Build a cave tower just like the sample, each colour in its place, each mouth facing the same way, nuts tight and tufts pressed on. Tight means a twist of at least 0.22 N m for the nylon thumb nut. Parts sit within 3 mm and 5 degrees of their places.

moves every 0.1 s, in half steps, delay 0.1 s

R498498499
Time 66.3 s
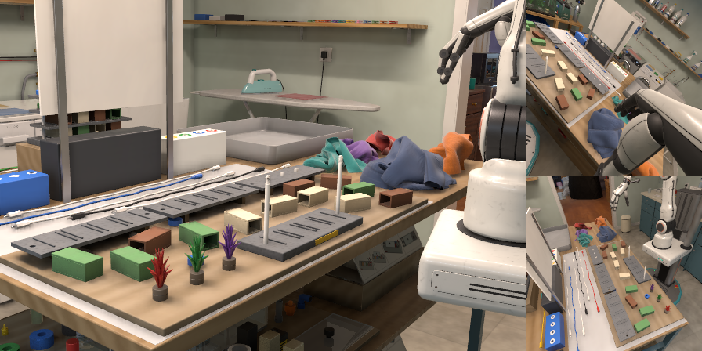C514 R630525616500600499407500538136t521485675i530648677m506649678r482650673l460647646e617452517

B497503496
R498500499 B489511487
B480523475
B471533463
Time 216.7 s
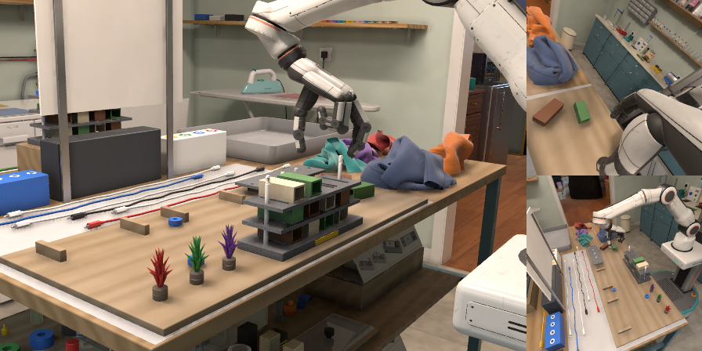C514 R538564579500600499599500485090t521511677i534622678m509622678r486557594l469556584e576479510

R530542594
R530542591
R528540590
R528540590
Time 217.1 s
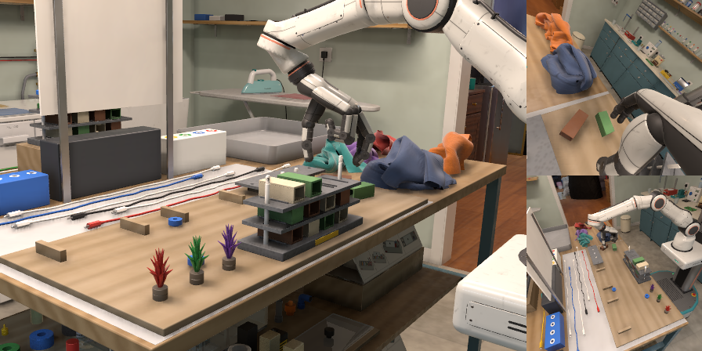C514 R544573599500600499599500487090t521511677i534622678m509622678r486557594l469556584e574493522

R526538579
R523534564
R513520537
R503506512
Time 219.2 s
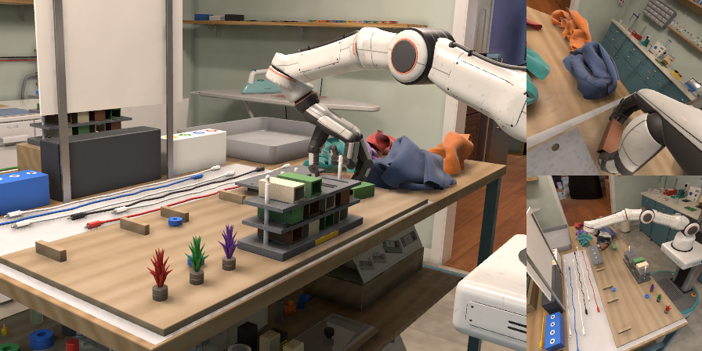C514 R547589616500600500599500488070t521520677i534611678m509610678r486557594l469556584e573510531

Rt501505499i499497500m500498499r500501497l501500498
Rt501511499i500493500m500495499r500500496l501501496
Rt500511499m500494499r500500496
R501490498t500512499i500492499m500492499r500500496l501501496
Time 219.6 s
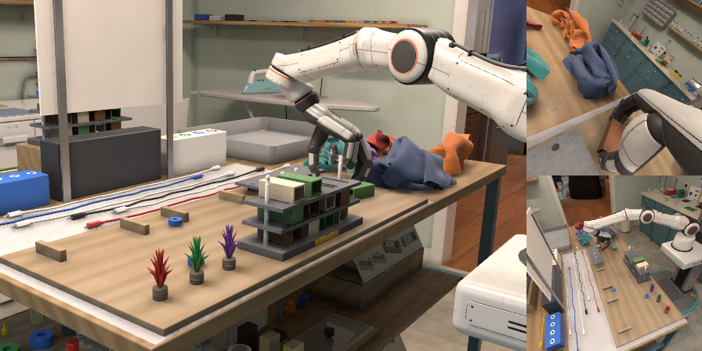C514 R547589616500600500599500488067t522522676i534610678m509610678r486557590l470557581e573510531

R501482498r500500496l501501497
R502468497t500512499r500500496l500501497
R502464497r500501496l500501497
R501476498
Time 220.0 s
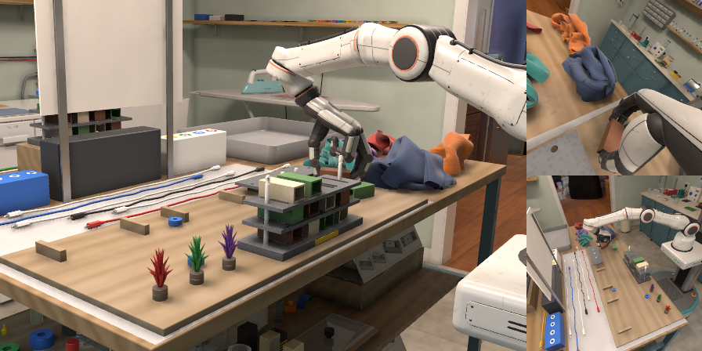C514 R547583616499600500599501488066t521522676i534609678m509609678r486557585l470558577e574508531

R501492498r500501496l500501497
hold
Rr499501497l500501497
hold
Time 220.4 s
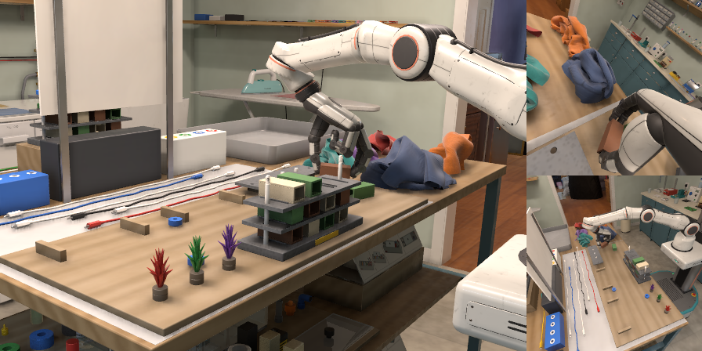C514 R547583616500600500599500488066t521522676i534609678m509609678r486558581l469559573e573508531

Rr499502499
R501498496
Rr500502499
hold
hold
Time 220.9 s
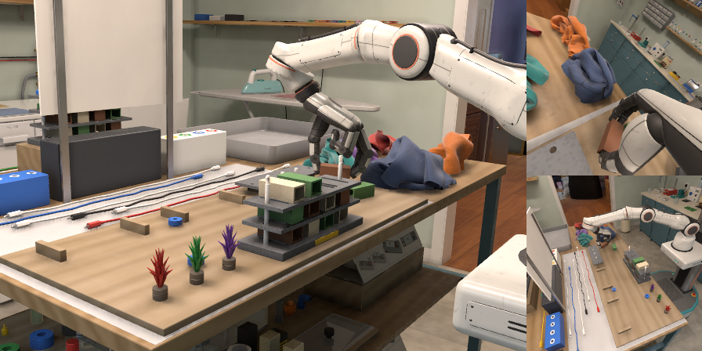C514 R547583616500600500599500488066t521522676i534609678m509609678r486560580l469560572e573508531

R497484478500506500500
R492472454500512500500
R485460432500516500500
R483456418500520500500
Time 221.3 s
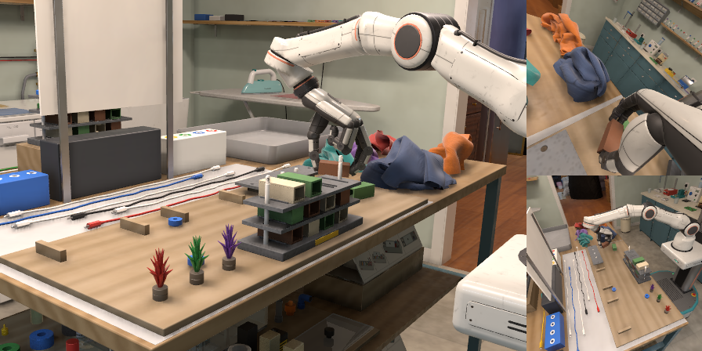C514 R545578607499600500598501480066t521522676i534609678m509609678r486560580l469560572e574500526

R482452410498522499500
R483454408498522499500
R480456409498524499500
R482454407496524499500
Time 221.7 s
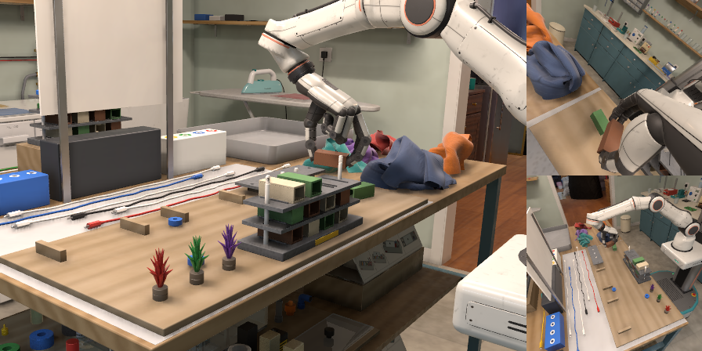C514 R541568588500600502593501464066t521522676i534609678m509609678r486560580l469560572e575486517

R482454407496524499500
R482454407496524499500
R482454407496522499500
R480456409497522500500
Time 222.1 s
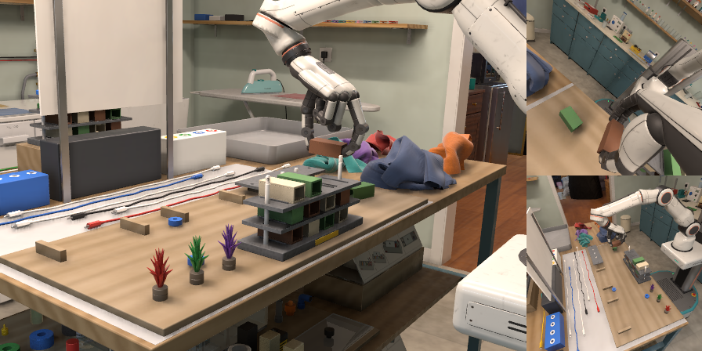C514 R537558568500600501585501448066t521522676i534609678m509609678r486560580l469560572e577477508

R482460407497518500500
R481468404496512499500
R481488401496508499500
R478510402
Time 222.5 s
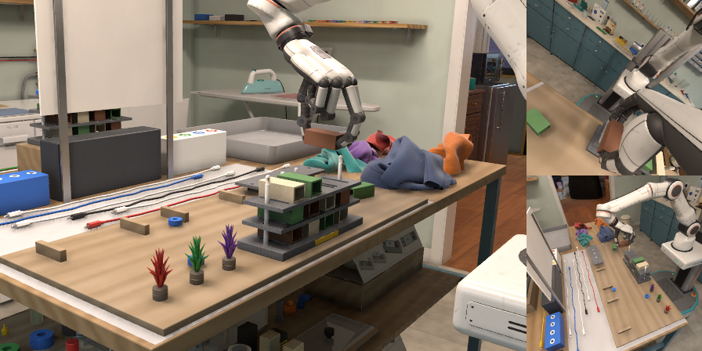C514 R532552548500600502580501440066t521522676i534609678m509609678r486560580l469560572e580469498

R480530406t502512499i499493499
R483542415
R486542428
R489532444
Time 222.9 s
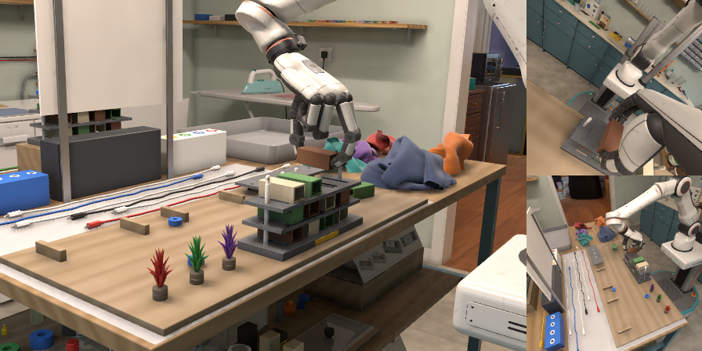C514 R528560530501600501579500439066t522522677i534609678m509609678r486560580l469560572e580465490

R495516469
hold
hold
hold
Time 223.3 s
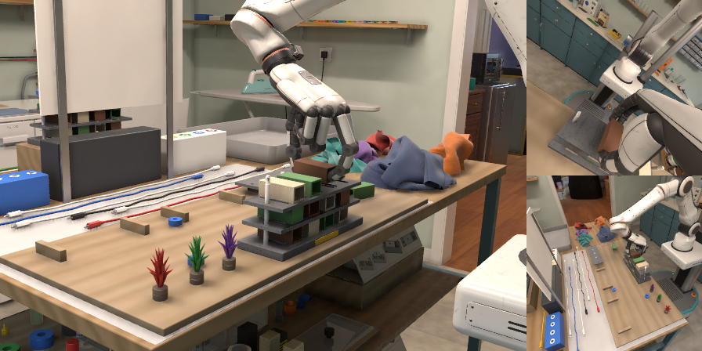C514 R527562526500600501580500439066t522522677i534609678m509609678r486560580l469560572e580465489

hold
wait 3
R502500501
Rt500512498
R503498500
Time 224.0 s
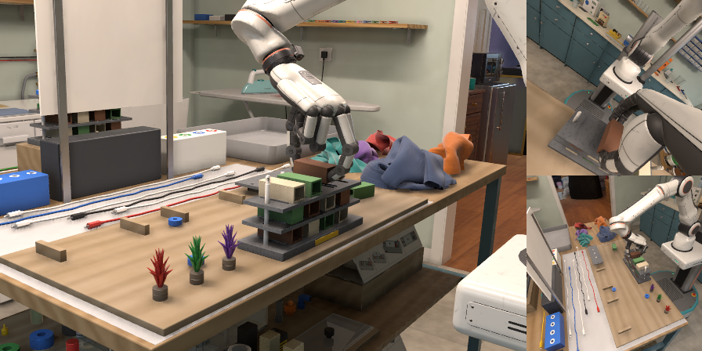C514 R527563526500600500580500439066t522522677i534609678m509609678r486560580l469560572e580465489

hold
R503502500500498500500
R503514502
R503518502500498500500
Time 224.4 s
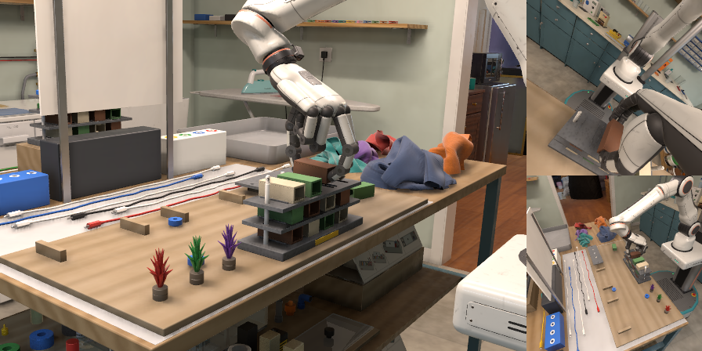C514 R527563526500600500580500440065t522522676i534609678m509609678r486560580l469560572e579466490

R503514500
R504508498t500506500i500497500m500497499
Rt500501500i500501500m500500501
Rt500499500m500501500
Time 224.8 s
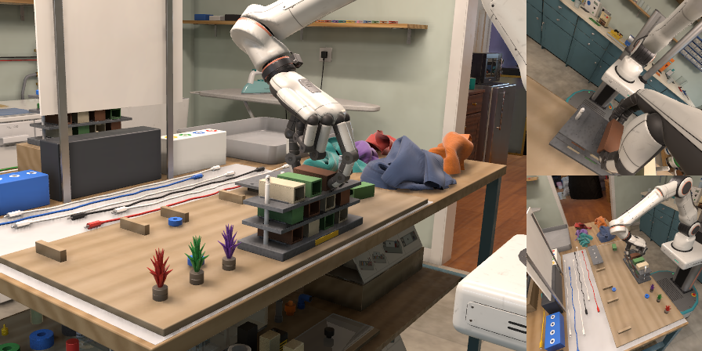C514 R528566526501600500580500440066t522521676i534609678m509609678r486560580l469560572e579466490

Rt500499500i500502500m500502500
Rt500498500i500502500m500502500
Rt500498500i500503500m500503500
Rt500492500i500508500m500509500r500500504l501498504
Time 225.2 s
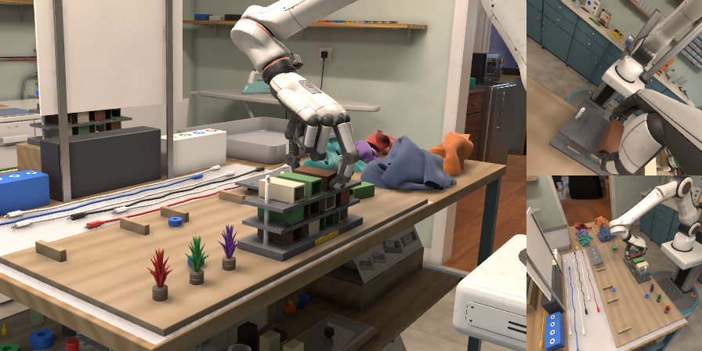C514 R528567526501600500580500440071t521519676i534612678m509612678r486560580l469560572e579466490

Rt500491500i500510500m500510499r500498505l500498504
Rt500494500i500507500r500496506l501497508
Rr500498507l500499505
Rr500499506l500500504
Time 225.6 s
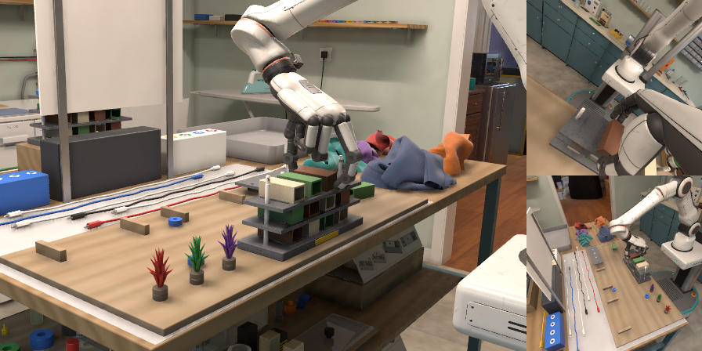C514 R528567526500600500580500440090t521511676i534622678m509622678r486557586l469556579e579466490

Rr500501505l500500502
Rr500500503l501500502
Rr500500503l501500502
hold
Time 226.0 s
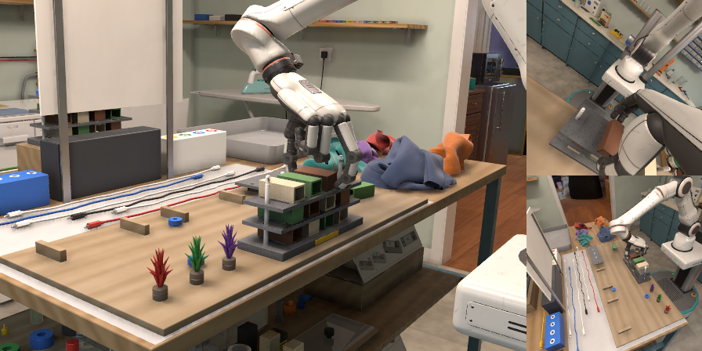C514 R528567526500600500580500440090t521511676i534622678m509622677r486557593l470557583e579466490

Rl500499502
hold
Rt500507500i500494500m500495500
Rt500513500i500489500m500489500
Rt500513500i500488500m500488500l501500500
Rt500501500i500499500m499500500
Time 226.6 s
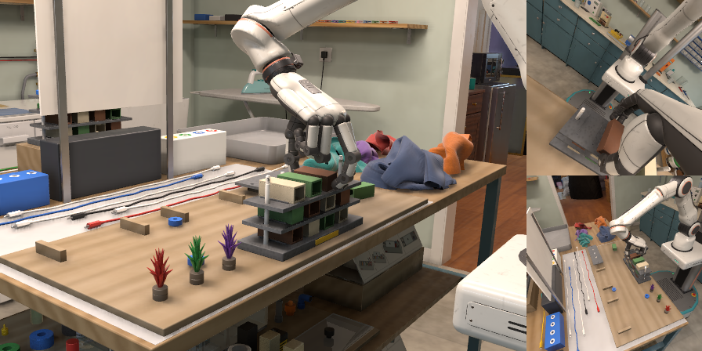C514 R528567526500600500580500440069t521521676i534612678m509612678r486557594l470556584e579466490

Rt500502500i499500500m499501500r500500498l501500499
Rt501508500i499498500m500499500r500500496l500500496
Rt501513499i500494499m500494499r500500496l501500496
Ri500493499r500500496l501501496
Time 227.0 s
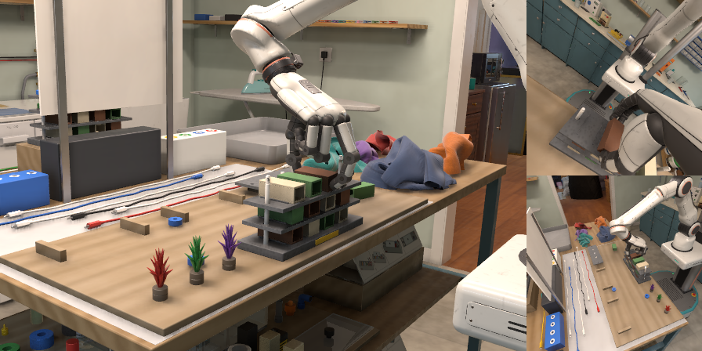C514 R528567526500600500580500440067t522524676i533612678m509613678r486557590l470556581e579466490

R503494500t500510499i500491499m500493499r500500496l501501496
R503488500t500510499r500500496
R501486498r500501496l500501497
R500490500r499501496l500501497
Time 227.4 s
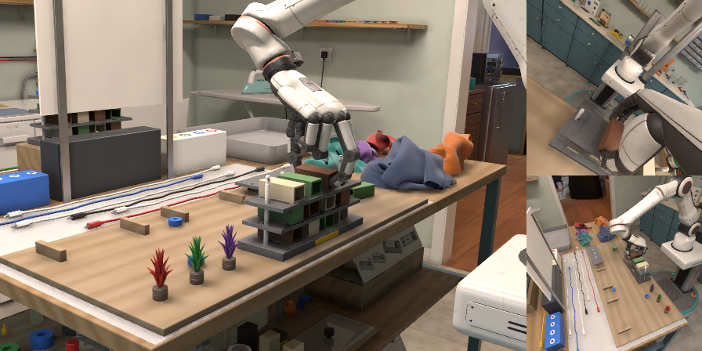C514 R528565526500600500580500440066t521524676i534611678m509612678r487557585l470557577e579466490

R502494501
Rr499501497l500501497
hold
Rt501511499r500502498l500501498
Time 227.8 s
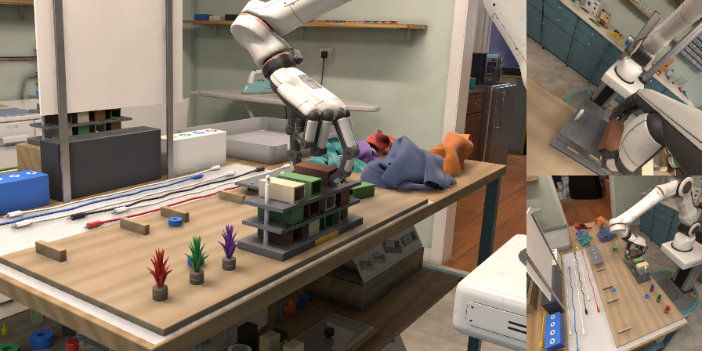C514 R528564526500600500580500441066t521524676i534611678m509612678r486558581l469559573e579466490

hold
R503498500496500502500
R502496501488500506500r500502499
R502498504488502506500
R503506502
